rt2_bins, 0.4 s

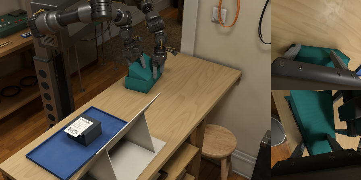R 524 -32 956, 33 -2 -94, 94 -4 33, 72. L 633 11 912, 3 -19 -98, -4 -98 19, 100. Base. Camera 1173 -1489 1879, -34 75 -56, 91 41 -1

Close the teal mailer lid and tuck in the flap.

0 124 128 128 128 146 128 89 128 128 128 128 128 128 23 128 128 128
